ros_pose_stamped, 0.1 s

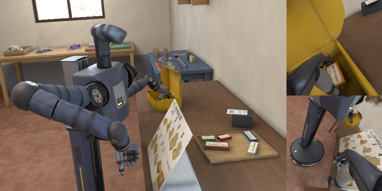R 271 -359 915, 0 0 -100, -17 99 0, 42, tips 15 18 124, 21 75 126, 4 75 125, -12 75 121, -28 78 109. L 178 652 799, 12 -13 -98, -84 -53 -3, 87, tips 15 5 124, 21 -98 125, 4 -98 125, -12 -98 122, -27 -95 107. Base. Camera 691 -1257 1517, -32 90 -31, 95 32 -6
right_pose: {position: {x: 0.2714, y: -0.3588, z: 0.9146}, orientation: {x: -0.086, y: 0.996, z: -0.002, w: 0.000}}
right_gripper: {position: 0.0421}
right_thumb: {thumb_x: 0.0155, thumb_y: 0.0182, thumb_z: 0.1242}
right_index: {index_x: 0.0213, index_y: 0.0753, index_z: 0.1255}
right_middle: {middle_x: 0.0041, middle_y: 0.0753, middle_z: 0.1252}
right_ring: {ring_x: -0.0123, ring_y: 0.0754, ring_z: 0.1215}
right_little: {little_x: -0.0276, little_y: 0.0775, little_z: 0.1095}
left_pose: {position: {x: 0.1776, y: 0.6522, z: 0.7993}, orientation: {x: 0.872, y: -0.481, z: 0.083, w: 0.031}}
left_gripper: {position: 0.0875}
left_thumb: {thumb_x: 0.0150, thumb_y: 0.0046, thumb_z: 0.1242}
left_index: {index_x: 0.0210, index_y: -0.0981, index_z: 0.1252}
left_middle: {middle_x: 0.0039, middle_y: -0.0977, middle_z: 0.1253}
left_ring: {ring_x: -0.0123, ring_y: -0.0984, ring_z: 0.1216}
left_little: {little_x: -0.0273, little_y: -0.0949, little_z: 0.1070}
base: {forward: 0.0000, left: 0.0000, turn_left: 0.000}

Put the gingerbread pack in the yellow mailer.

right_pose: {position: {x: 0.2715, y: -0.3588, z: 0.9146}, orientation: {x: -0.086, y: 0.996, z: -0.002, w: 0.000}}
right_gripper: {position: 0.0419}
right_thumb: {thumb_x: 0.0152, thumb_y: 0.0184, thumb_z: 0.1248}
right_little: {little_x: -0.0276, little_y: 0.0777, little_z: 0.1095}
left_pose: {position: {x: 0.1773, y: 0.6519, z: 0.8027}, orientation: {x: 0.872, y: -0.481, z: 0.083, w: 0.031}}
left_gripper: {position: 0.0880}
left_thumb: {thumb_x: 0.0151, thumb_y: 0.0052, thumb_z: 0.1242}
left_index: {index_x: 0.0209, index_y: -0.0983, index_z: 0.1252}
left_middle: {middle_x: 0.0039, middle_y: -0.0983, middle_z: 0.1253}
left_ring: {ring_x: -0.0123, ring_y: -0.0986, ring_z: 0.1215}
left_little: {little_x: -0.0281, little_y: -0.0981, little_z: 0.1052}
